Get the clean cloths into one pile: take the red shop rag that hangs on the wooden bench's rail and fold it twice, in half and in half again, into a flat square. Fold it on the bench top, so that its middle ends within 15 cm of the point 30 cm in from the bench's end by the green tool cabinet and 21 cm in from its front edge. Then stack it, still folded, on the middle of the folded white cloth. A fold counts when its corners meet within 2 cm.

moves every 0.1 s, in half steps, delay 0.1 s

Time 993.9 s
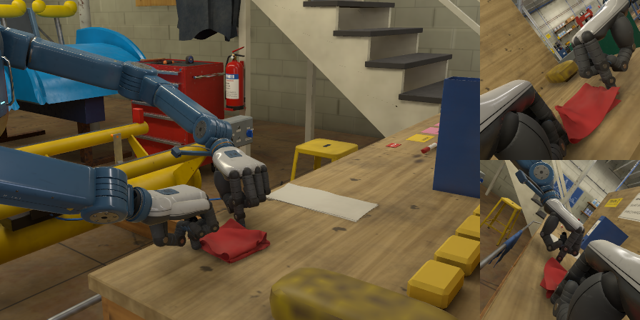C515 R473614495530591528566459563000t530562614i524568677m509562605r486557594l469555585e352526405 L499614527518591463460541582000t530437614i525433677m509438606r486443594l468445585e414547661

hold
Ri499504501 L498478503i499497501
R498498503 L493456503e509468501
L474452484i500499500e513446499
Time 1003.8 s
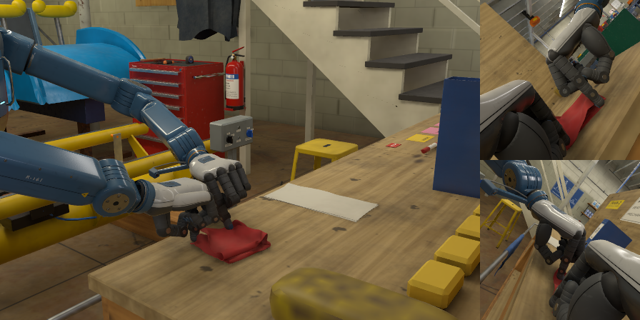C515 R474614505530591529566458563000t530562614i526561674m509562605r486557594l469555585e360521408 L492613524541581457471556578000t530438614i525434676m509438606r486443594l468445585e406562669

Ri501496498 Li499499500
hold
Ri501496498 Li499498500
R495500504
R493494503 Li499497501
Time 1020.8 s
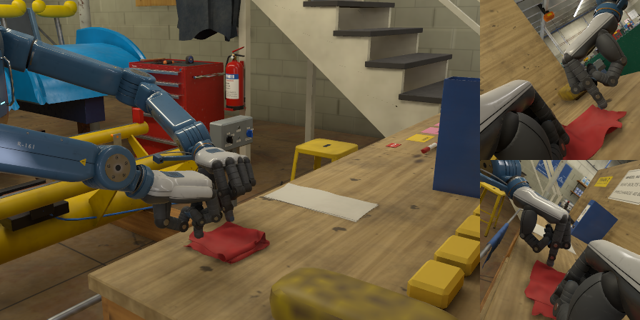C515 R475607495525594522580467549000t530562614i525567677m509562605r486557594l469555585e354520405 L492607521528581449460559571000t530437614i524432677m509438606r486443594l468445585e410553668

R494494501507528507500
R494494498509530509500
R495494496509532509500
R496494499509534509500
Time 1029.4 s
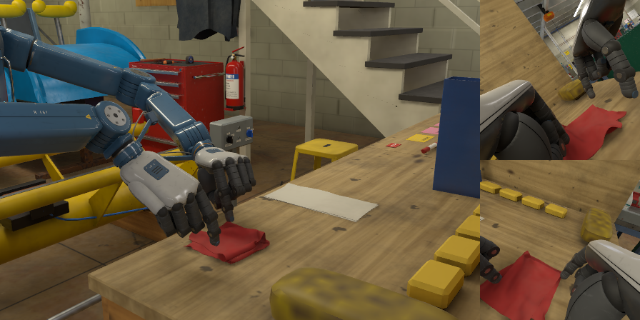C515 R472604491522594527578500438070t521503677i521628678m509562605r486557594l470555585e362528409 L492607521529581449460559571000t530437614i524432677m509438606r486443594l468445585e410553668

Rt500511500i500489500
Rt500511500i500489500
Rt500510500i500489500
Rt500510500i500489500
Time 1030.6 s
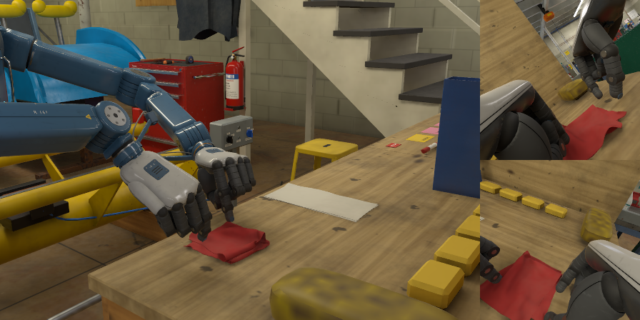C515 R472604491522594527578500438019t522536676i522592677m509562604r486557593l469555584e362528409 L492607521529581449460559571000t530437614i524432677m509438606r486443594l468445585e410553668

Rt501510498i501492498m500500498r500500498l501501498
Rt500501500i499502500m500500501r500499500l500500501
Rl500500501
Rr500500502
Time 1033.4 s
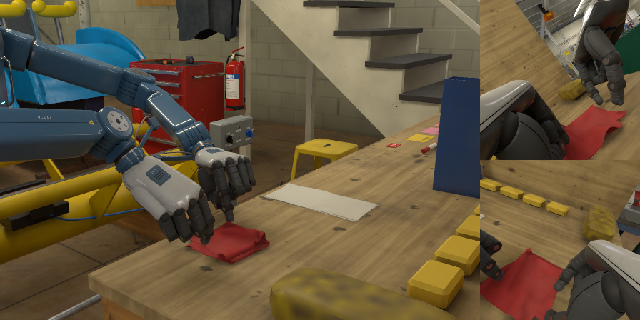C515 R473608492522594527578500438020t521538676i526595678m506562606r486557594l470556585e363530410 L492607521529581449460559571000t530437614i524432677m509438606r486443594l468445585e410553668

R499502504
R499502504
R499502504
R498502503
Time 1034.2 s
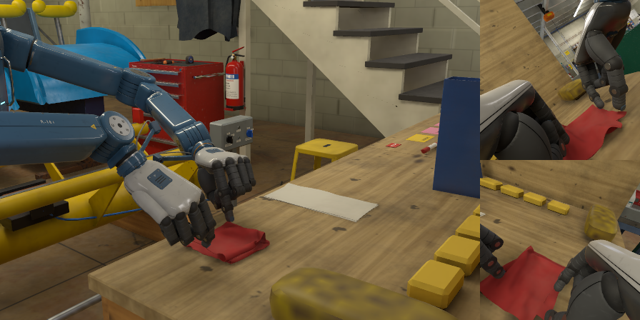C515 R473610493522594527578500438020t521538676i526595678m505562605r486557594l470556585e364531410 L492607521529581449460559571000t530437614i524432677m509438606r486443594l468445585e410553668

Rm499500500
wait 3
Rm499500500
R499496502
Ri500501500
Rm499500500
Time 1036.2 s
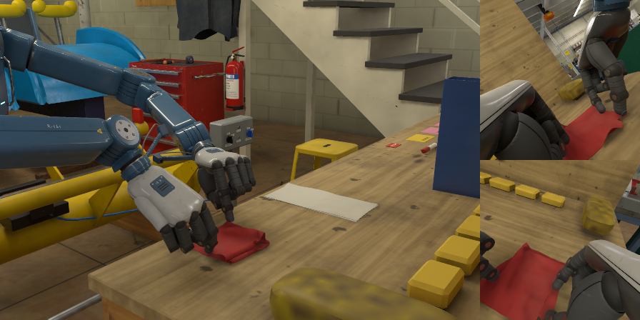C515 R474613492521594529574505432020t521538676i531595678m501562605r486557594l470556585e366532411 L492607521529581449460559571000t530437614i524432677m509438606r486443594l468445585e410553668

R496508502t502525493i498481494m504499495r500500496
Ri498483495m503499495r500500496l501501496
Rm502500495r500500496l501501496
Rt499501501i497500501m502500495r500500496
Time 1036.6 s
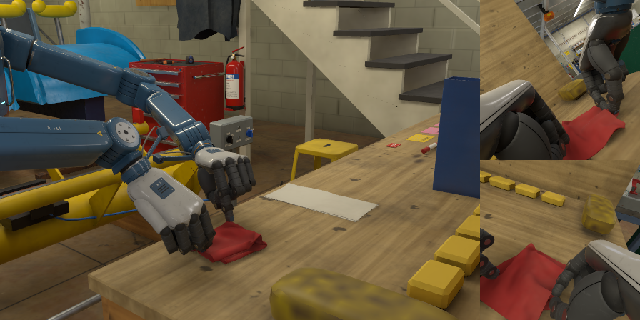C515 R474614492520594529574505432000t523559671i528579673m506561599r486557589l470556581e366533412 L492607521529581449460559571000t530437614i524432677m509438606r486443594l468445585e410553668

Rt499497502i497504502m502500496r500501496l501501497
Rt499494503i497506502m502500496r500501496l500501497
Rt499494503i497506502m501500496r500501496l500501497
Rt499493503i498507503m501501497r500501496l500501497
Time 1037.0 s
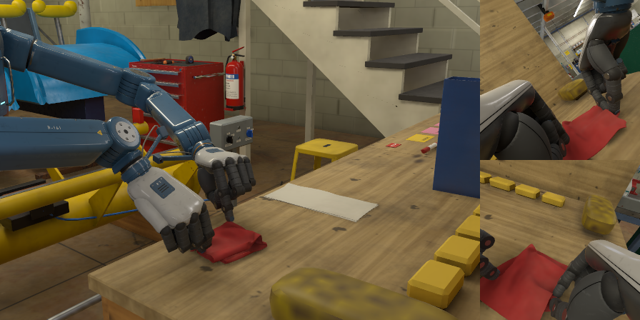C515 R474614492521594529574504432000t523557673i525581674m508561594r486558584l470558576e366532412 L492607521529581449460559571000t530437614i524432677m509438606r486443594l468445585e410553668

Rt499493503i498507503m500502499r499502498
Rm500502502r499502501l500500501
Ri498506502m500501504r500500503l500499503
Ri498506502m500500505r500499504l501498504
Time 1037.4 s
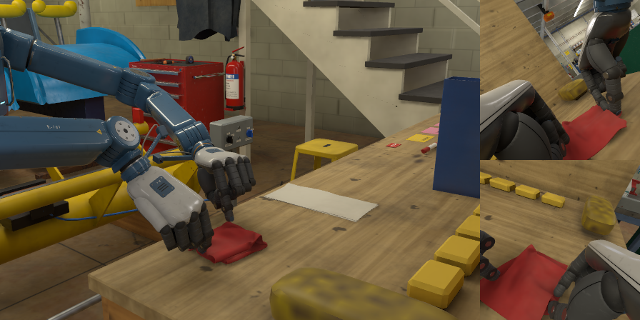C515 R474613492521594529574504432000t522553675i524583676m509563593r486559583l469558575e366532411 L492607521529581449460559570000t530437614i524432677m509438606r486443594l468445585e410553668

Rt499497501i498505502m500499505r500499504l501499504
Rt500502500i499501501
Rt500508498i500495499m500500499r500501499l500501499
Rt501511497i501493498m500500496r500501496l501501497
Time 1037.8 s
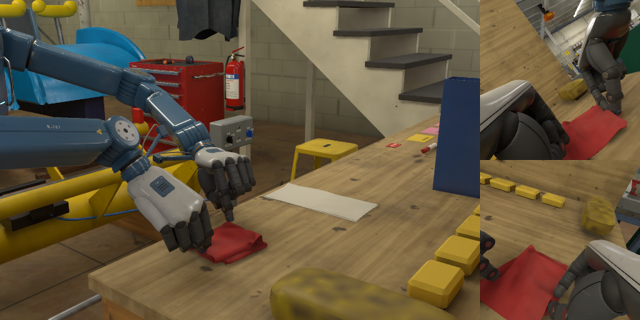C515 R474613492521593529574504433000t522552675i523583676m509562598r486558587l470557579e366532411 L492607521529581449460559570000t530437614i524432677m509438606r486443594l468445585e410553668

Rt500510497i500493498
Ri500495499m500500496r500501496l500501497
Rm500501496r500501496l500501497
Rt500506498i501495499l500501497
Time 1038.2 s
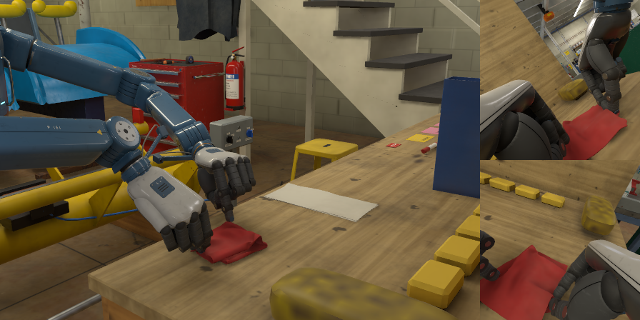C515 R474613492521594529574504432000t523558674i523579675m509562593r486560582l469558575e366532411 L492607521529581449460559571000t530437614i524432677m509438606r486443594l468445585e410553668

R496506502t500507498m500501497r499502498
Ri501494498m500501498
hold
Rr500500499
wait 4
R496500502
R499496502
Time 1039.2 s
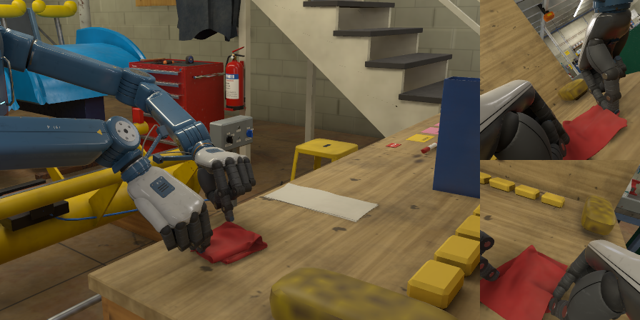C515 R474613492521594529574504432000t523558674i524579675m509564589r486561579l469559573e366532411 L492607521529581449460559571000t530437614i524432677m509438606r486443594l468445585e410553668

R500492500
R500486500
R501482498t500503499i500498500l500500499
R502484497t499499501i499502501
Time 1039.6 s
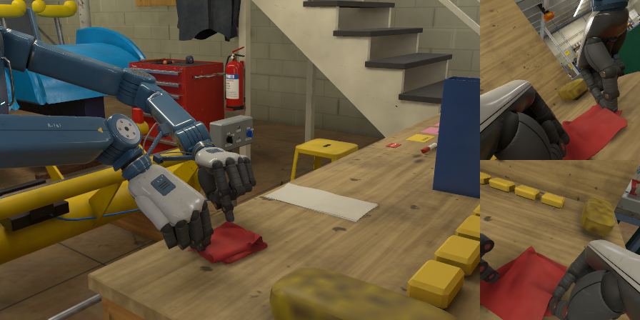C515 R474612492520594529574505432000t522558674i523579675m509564589r486561579l469559573e366532411 L492607521528581449460559571000t530437614i524432677m509438606r486443594l468445585e410553668

R501490498l501500500 L496498502
Rt500500501i500501500m500500501r500500501l501500501
Rt500501500i500499500
Rt500502499i500498500
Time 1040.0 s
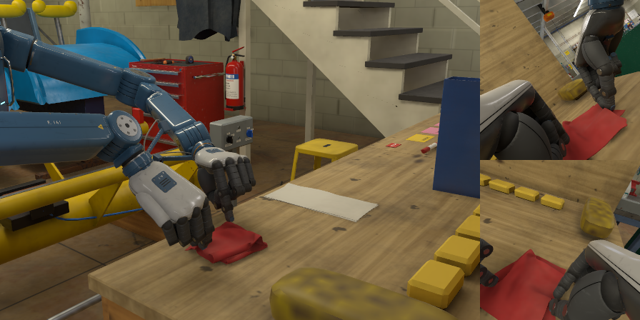C515 R475611491520594529574505432000t522558675i523580676m509564590r486561580l469559573e366531411 L492607521529581449460559571000t530437614i524432677m509438606r486443594l468445585e410553668

Rt500504499i500497500
Rt499498502i499504502m500498516r500496514l501496512
Rt500498502i500501502
Rt500500501i500499501r500498511
Rt500504500i500495500
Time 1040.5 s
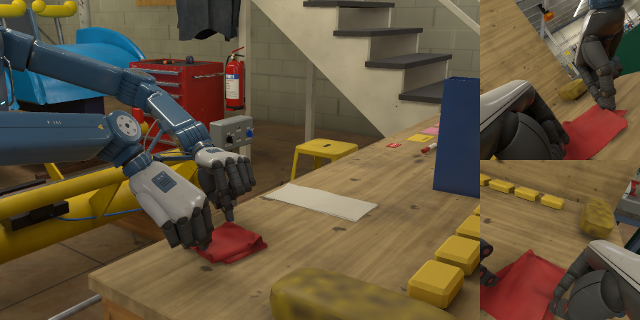C515 R475611491520594529574505432000t521557676i523582678m509561604r486557593l470555584e366531411 L492607521529581449460559571000t530437614i524432677m509438606r486443594l468445585e410553668

Ri501494500
Rt500503500i501495500
Rt500495500i500499500
R497492500t500492500i499504499
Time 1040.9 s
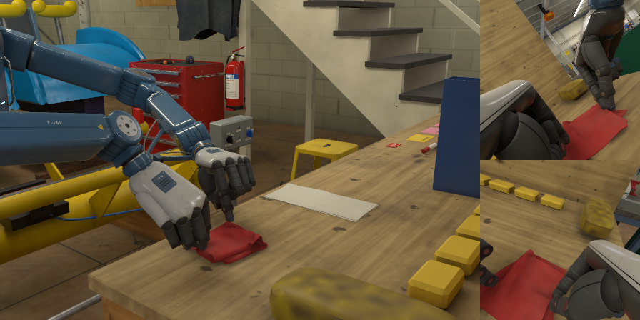C515 R475611491520594529574505432000t521559677i523578679m509562605r486557594l470555585e366531411 L492607521529581449460559571000t530437614i524432677m509438606r486443594l468445585e410553668

R496488499t500489500i499509500
R494488501t500488500i499511500
R494488501t500488500i499511500
R494488501t500489500i499510500
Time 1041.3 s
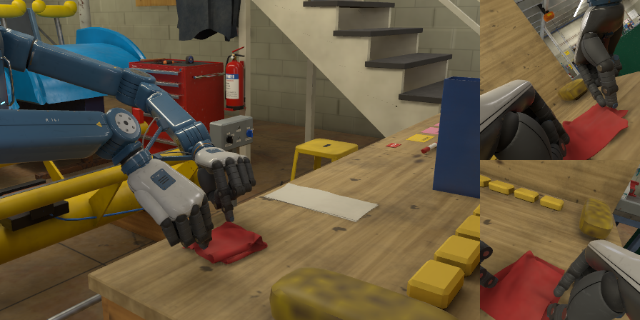C515 R474609491520594529574505432006t521547677i522586679m509562606r486557594l470555585e365531411 L492607521529581449460559571000t530437614i524432677m509438606r486443594l468445585e410553668

R496488499t500489500i499511500
R496488499t500491500i499509500
R497488500
R496492502
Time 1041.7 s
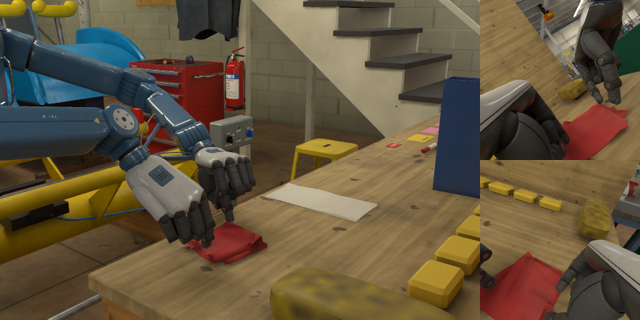C515 R474607490520594529573505432025t521534677i521599678m509562606r486557594l470555585e364530410 L492607521529581449460559571000t530437614i524432677m509438606r486443594l468445585e410553668

hold
hold
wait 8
R498504506493494493500
R497512510488492489500
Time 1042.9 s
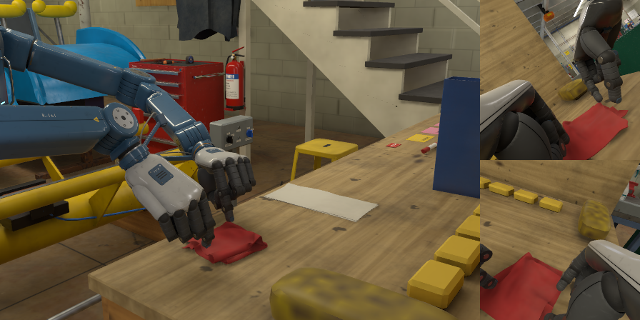C515 R474606490520594529574505432027t521533677i521600678m509562606r486557594l470555585e364530410 L492607521529581449460559571000t530437614i524432677m509438606r486443594l468445585e410553668

R497516510491494491500
R498516506
R496516502
R497512500
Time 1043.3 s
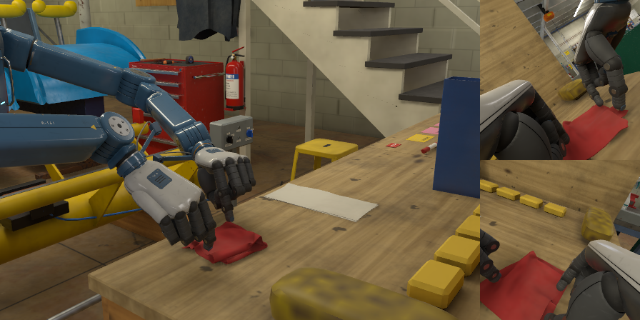C515 R474610491524594524577497436027t521533677i521600678m509562606r486557594l470555585e364532411 L492607521529581449460559571000t530437614i524432677m509438606r486443594l468445585e410553668

R497508500
R497506500
R497506500
R499508502
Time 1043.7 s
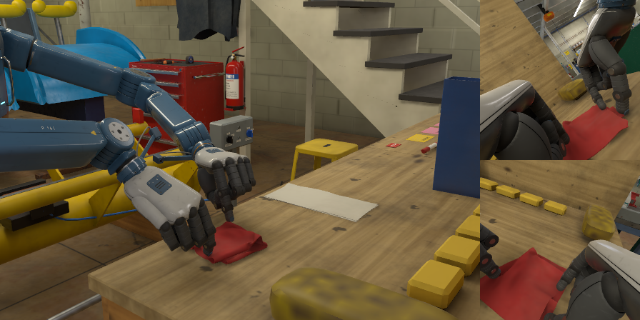C515 R474612491525594525577497436027t521533677i521600678m509562606r486557594l470555585e364533411 L492607521529581449460559571000t530437614i524432677m509438606r486443594l468445585e410553668

hold
R499508502
hold
hold
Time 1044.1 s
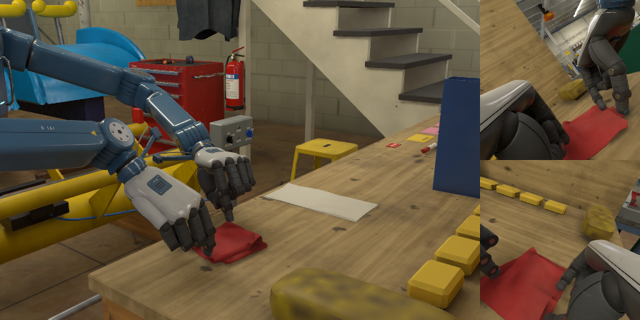C515 R474612491524594525577497436027t522533677i521600678m509562606r486557594l470555585e364533411 L492607521529581449460559571000t530437614i524432677m509438606r486443594l468445585e410553668

R500506500t500505500i500495500
R501504498t500506500i500494500
R504504498i500494500
R505504496t499507500i500493500
R504504495i500493500
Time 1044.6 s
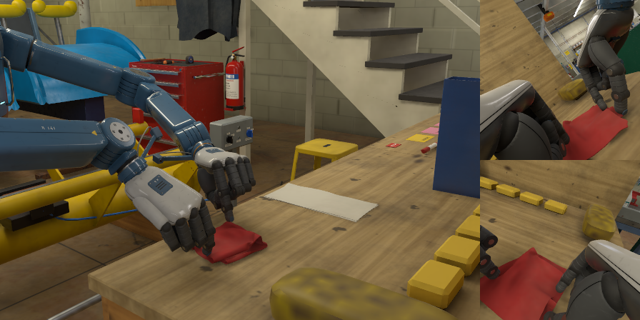C515 R474612491524594525577498436022t522535677i521595678m509562605r486557594l470555585e364533411 L492607521529581449460559571000t530437614i524432677m509438606r486443594l468445585e410553668

R504504495t499506500i500493500
R504506495t499508499i501493499
R504506495t499508499i501493499
R504506495t499508499i501494500
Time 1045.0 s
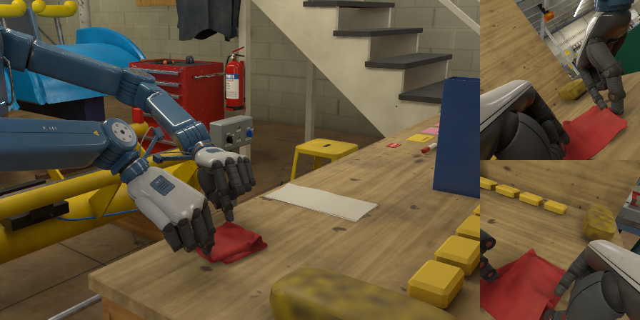C515 R475612490524594525577498436015t523538678i522587678m509562605r486557594l470555585e365533411 L492607521529581449460559571000t530437614i524432677m509438606r486443594l468445585e410553668

R504504495
R504504495t498506499i500496500
R504504495t498506500i501494500
R504504495
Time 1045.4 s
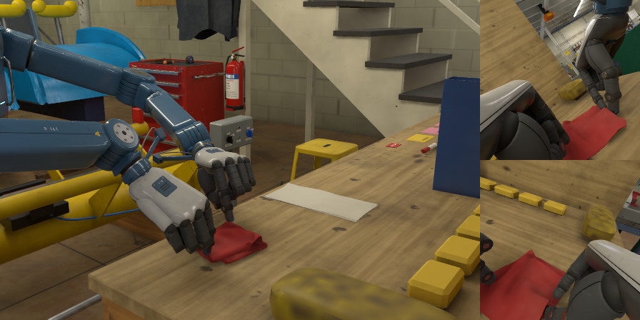C515 R477613489524594525577497436006t523543677i523580678m509562605r486557594l470555585e365533411 L492607521529581449460559571000t530437614i524432677m509438606r486443594l468445585e410553668

R504504495t498506500i501495500
R504504495t498508499i500494499
R502504497t498509499
R501504498t498508499i501496499
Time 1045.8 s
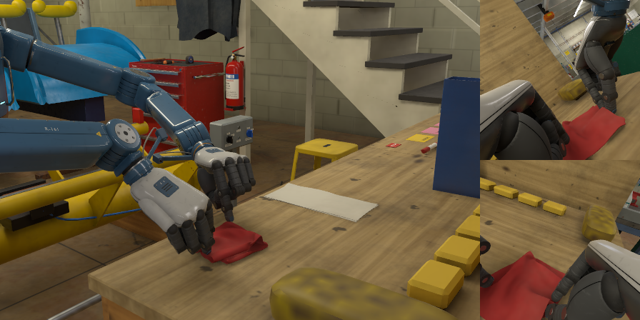C515 R478612488524594525577497436000t523548678i524574679m509562605r486557594l470555585e365533411 L492607521529581449460559571000t530437614i524432677m509438606r486443594l468445585e410553668

Rt498507499
Rt498508499
Rt498508499i500497499
Rt498509499
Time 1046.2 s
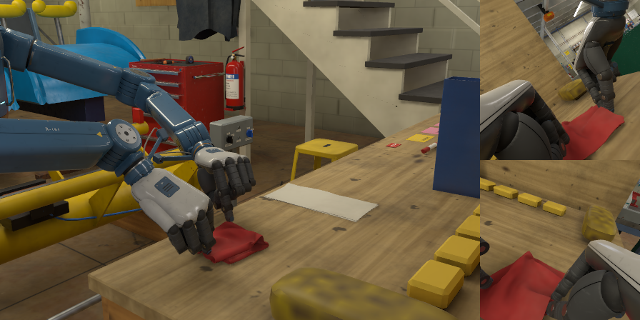C515 R478612488524594525577497436000t523552678i524573678m509562605r486557594l470555585e365533411 L492607521529581449460559571000t530437614i524432677m509438606r486443594l468445585e410553668

Rt498506498i500498499
Rt499513496i502490497m500500498r500500498l501501498
Rt500520493i503482494m500499495r500500496l501501496
Rt501525491i504477491r500500496
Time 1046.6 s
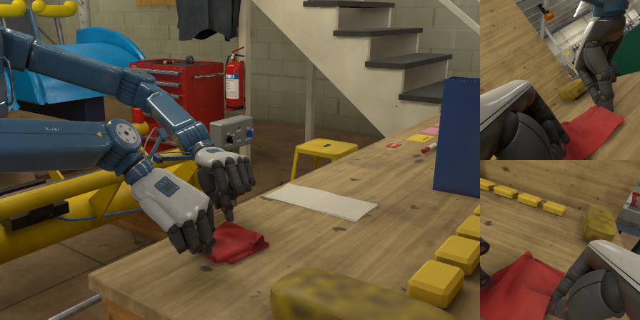C515 R478612488524594525577497436000t523554678i524574679m509562605r486557594l470555584e365533411 L492607521529581449460559570000t530437614i524432677m509438606r486443594l468445585e410553668

Rm500500495r500500496l501501496
Rm500500495r500500496l501501496
R497500500r500500496
R499494502i501478491m500500496r500501496l500501497
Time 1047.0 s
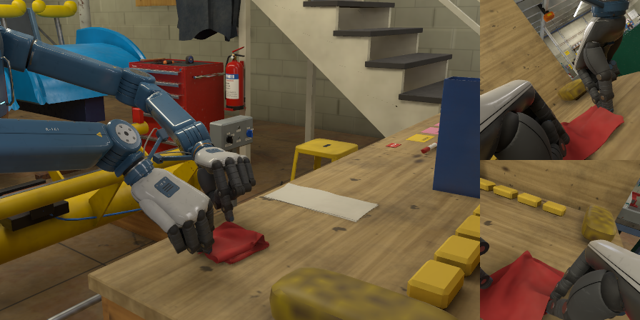C515 R478612488524594525577497436000t524554678i526573679m509561598r486557588l470557579e365533411 L492607521529581449460559571000t530437614i524432677m509438606r486443594l468445585e410553668

R499490502m500500496r500501496l500501497e508494503
R497486500t500522492i502481492m500500496r500501496l500501497
R497484500t500516495i502487495m500500496r499501496l500501497
R496484502t500514496i502489496m500501497l500501497
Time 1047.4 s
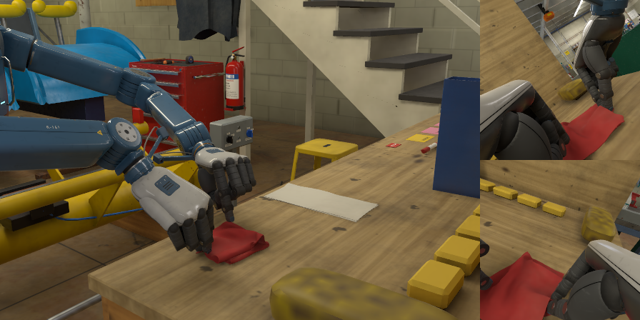C515 R478611488525594524576497436000t522554678i524573678m509561593r486558583l470558575e365531411 L492607521528581449460559571000t530437614i524432677m509438606r486443594l468445585e410553668

R499484502r499502498
R499486502m500502498l500501499
Rr500502499
Rm500502499r500502499
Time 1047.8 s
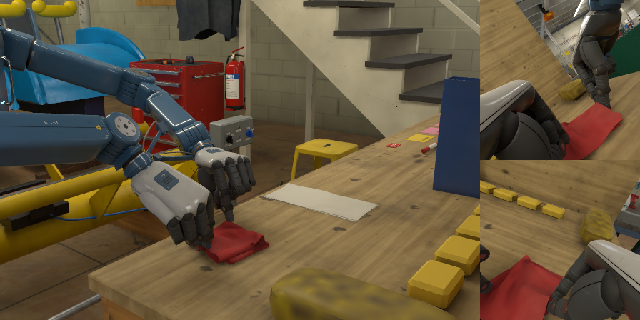C515 R478609488525594524576497436000t522555678i524574679m509562590r486560580l469559572e364531411 L492607521529581449460559571000t530437614i524432677m509438606r486443594l468445585e410553668

hold
hold
R499490502
R499482504
R501480506
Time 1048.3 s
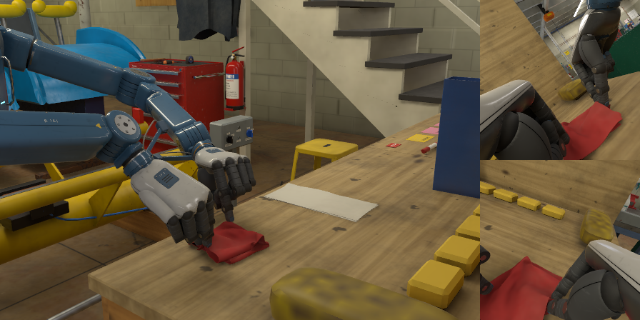C515 R478607488525594524576497436000t522555678i524574679m509564589r486561579l469560572e364530411 L492607521529581449460559571000t530437614i524432677m509438606r486443594l468445585e410553668

R501480506
R501480508
R501480508
R503482510
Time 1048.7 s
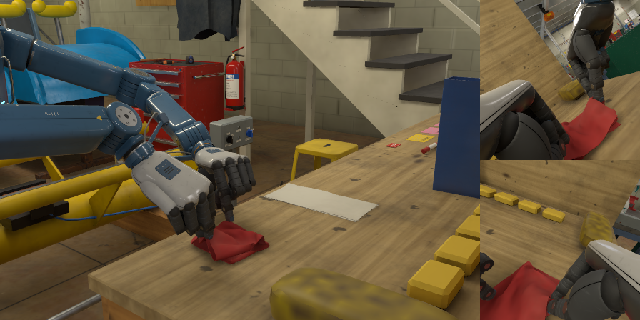C515 R479604489525594525576497436000t522555678i524574679m509564589r486561579l469560572e365530411 L492607521529581449460559571000t530437614i524432677m509438606r486443594l468445585e410553668

R504480508
R504480508
R504482508
R503484510
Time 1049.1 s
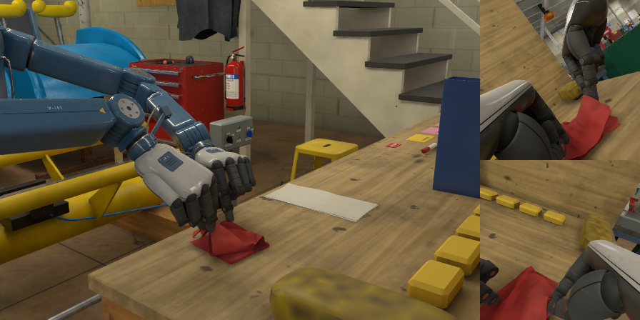C515 R480600491525594524576497436000t522555678i524574679m509564589r486561579l469560572e366529411 L492607521529581449460559571000t530437614i524432677m509438606r486443594l468445585e410553668

R503484510
hold
R499494504
hold
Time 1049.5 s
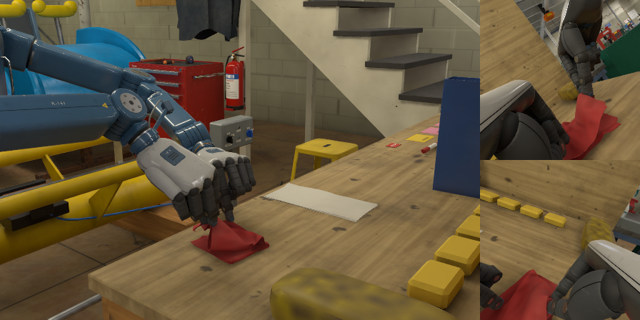C515 R481598492525594524576497436000t522555678i524574679m509564589r486561579l469560572e368529412 L492607521529581449460559571000t530437614i524432677m509438606r486443594l468445585e410553668

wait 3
R499494504 L494496505
R501488506 L490496510
R505482511 L487496518
R506476512 L484496523498500499500
